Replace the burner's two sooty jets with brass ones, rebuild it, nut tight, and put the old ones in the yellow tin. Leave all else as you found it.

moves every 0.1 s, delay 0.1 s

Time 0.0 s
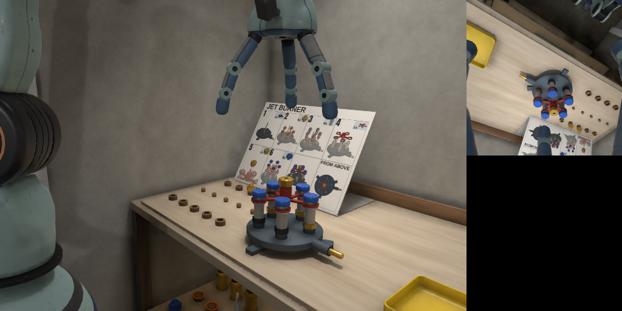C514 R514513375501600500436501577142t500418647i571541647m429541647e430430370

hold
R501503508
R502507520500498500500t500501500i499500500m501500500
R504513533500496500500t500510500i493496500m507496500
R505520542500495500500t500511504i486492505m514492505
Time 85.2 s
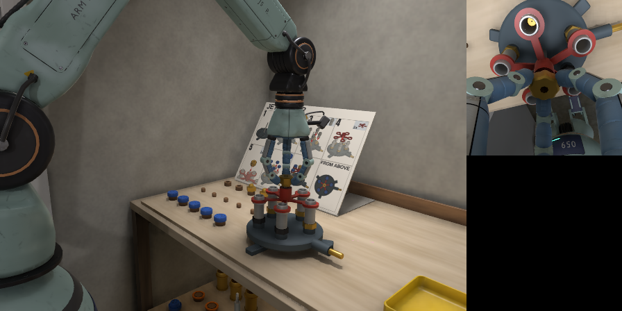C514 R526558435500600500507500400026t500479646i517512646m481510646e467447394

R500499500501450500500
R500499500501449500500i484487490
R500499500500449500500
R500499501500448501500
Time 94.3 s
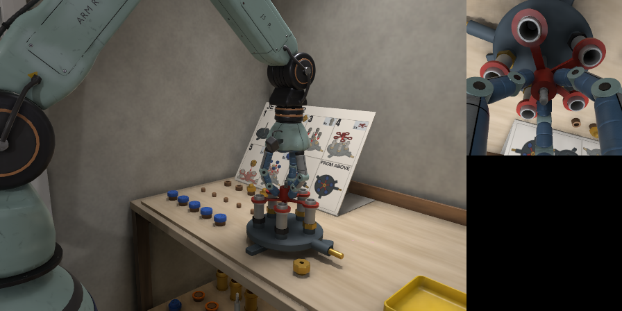C514 R526565435500600500447500585024t500480647i517510647m482510646e469450395

Rt500502499i497498498m503498499
Rt500509496i490494494m510494495
Rt500515493i483491490m516491490
Rt500512494
Rt500509496i488494494m512493494
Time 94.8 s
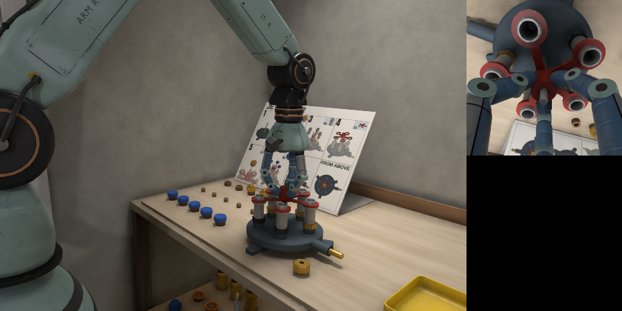C514 R526565435500600500447500585019t500482646i514508646m484509646e469450395

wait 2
R500492500m513492493
R500485500
R500480500
R500478500
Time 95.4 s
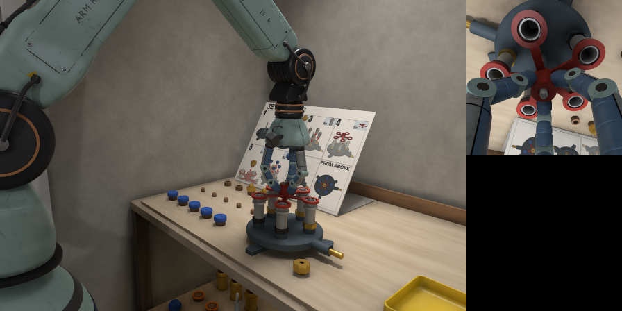C514 R526560435500600500447500585020t500482646i515508646m483509647e467448394

R501477501
R503477500t500510495i486494493m515492492
R513483494t500512494i485493491m517491490
R526490489t500513493i483492490m518490489
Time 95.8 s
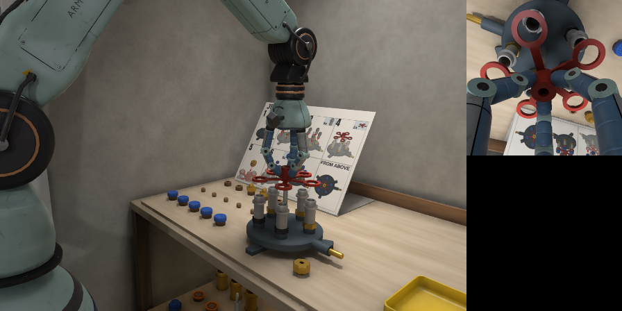C514 R527551434500600500447500585020t500482646i515508646m483510647e465446392

R537500484t500513493i482491489m519489488
R543507482m519489489
R544513482t500513494
R543518482
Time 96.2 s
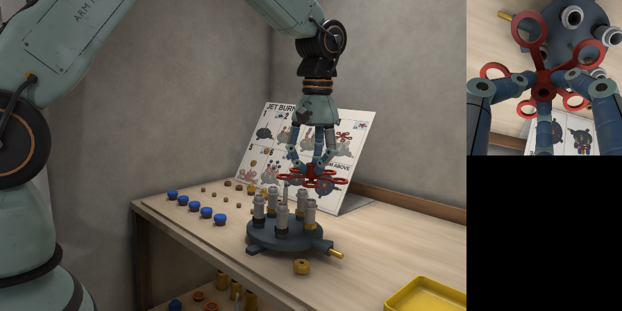C514 R544551428499600500447500585019t500482646i514508646m484510646e476453391

R541522482
R540526483
R536531485
R532535486
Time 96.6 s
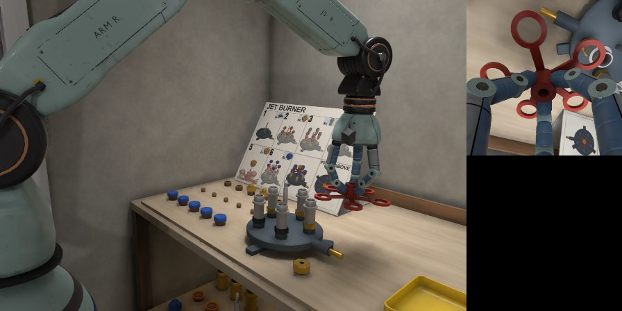C514 R562562420499600500447500585019t500482646i514508646m484509646e490466391

R526540489i482493490
R519542492
R512539495
R505530498
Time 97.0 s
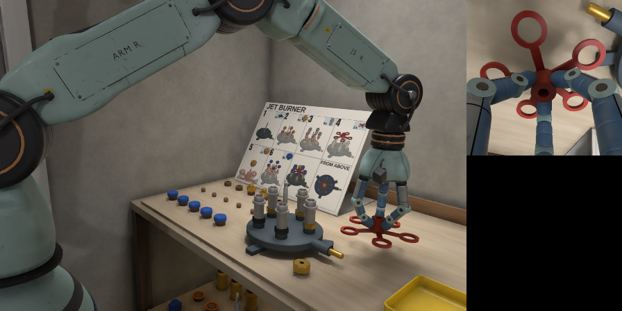C514 R572579416499600499447500585019t500482646i514508646m483509646e500479391

R501516499
R500505500
hold
hold
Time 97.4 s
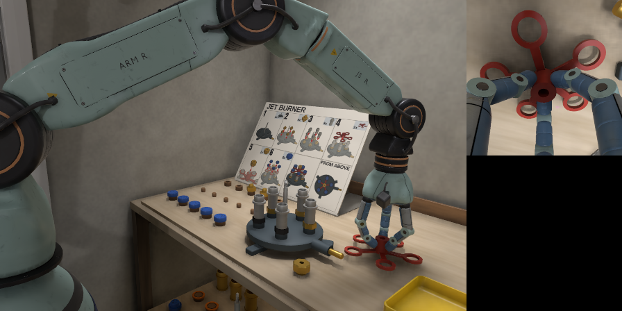C514 R573585415500600500447500585019t500482646i514508646m483509646e501482391

R500506500
R500511500
R500508500
hold
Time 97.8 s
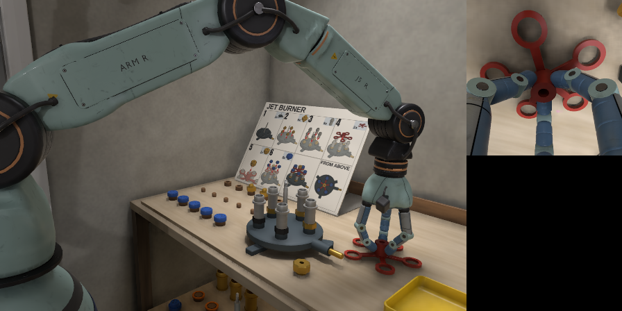C514 R573588415500600500447500585019t500482646i514508646m484509646e501483391

hold
Rt500510495i486495493m514492492
Rt500503499i495498498m505497498
R500499500t500499500i501500500m499500500
R500497500t500497500i503501500m498501500
R500492500t500495500i504502500m496502500
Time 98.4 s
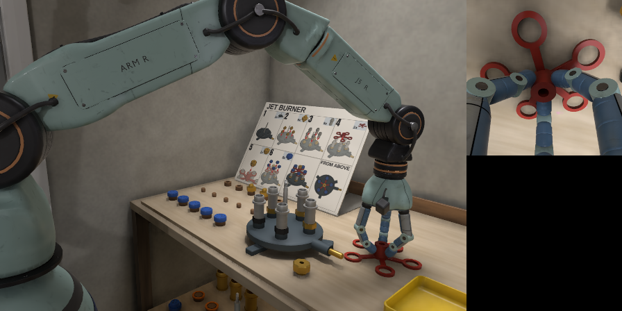C514 R573588415500600500447500585024t500480646i516509646m481510647e501483391

R498485501t500492500i507505500m494504500
R489480503500498500500t500494500m496503500
R479476507500496500500t500497500
R471471509500493500500
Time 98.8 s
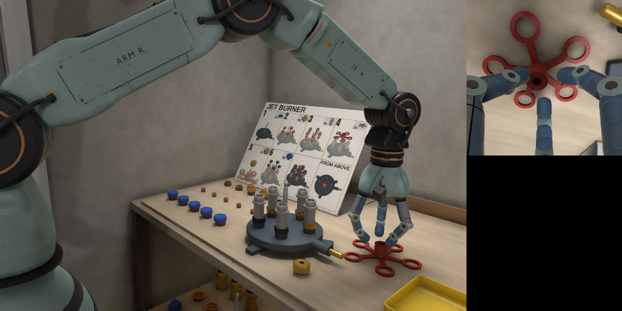C514 R568580417500600500445500584037t500473646i523513646m477514647e497475391

R466468511500491500500m499500500
R464468511500491501500
R464469512500491501500t500499500i501501500
R462471512500491501500
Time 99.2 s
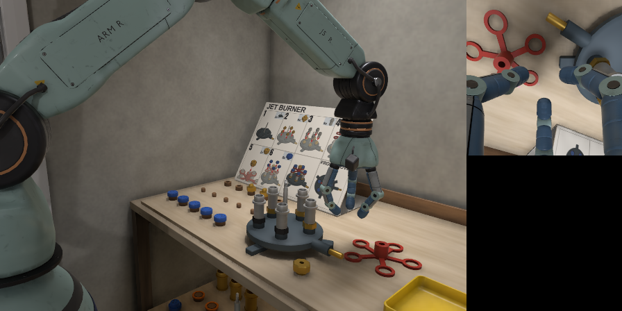C514 R553566421501600500434500575039t500473646i523514646m476514647e484459392

R461473512500491501500
R459475513500490501500
R458479513500491501500
R456484514500491501500
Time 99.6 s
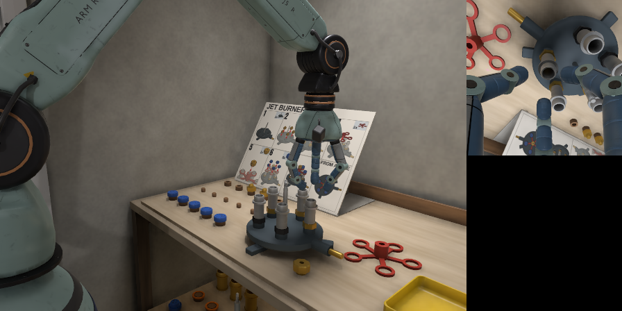C514 R535555427501600500424500565040t500472646i524514646m476514647e470448390

R455492515500491501500
R457506514500491501500
R461518512500491501500
R473524508500493501500
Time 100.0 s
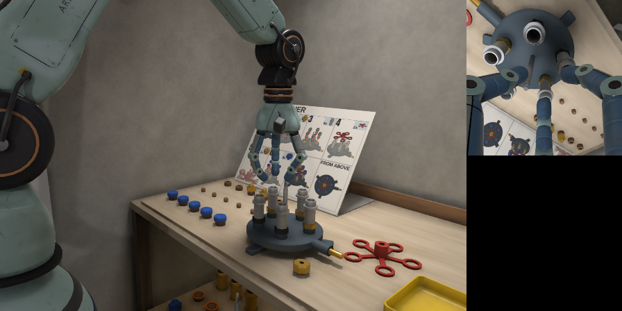C514 R516557432500600500416500555040t500472646i524514646m476514647e460443391

R484523505500496501500
R493514503500498500500
hold
hold
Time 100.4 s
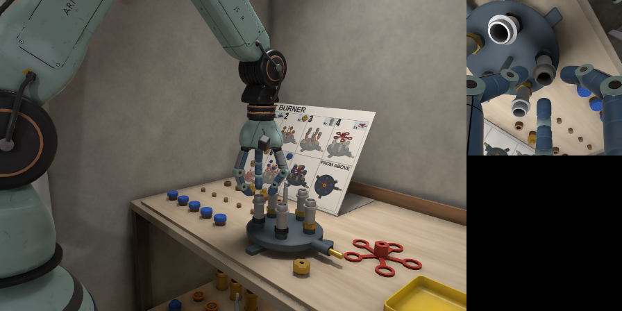C514 R512563434500600500414500551040t500472646i524514646m476514647e461444393

hold
R500506499
R500513498
R500516499
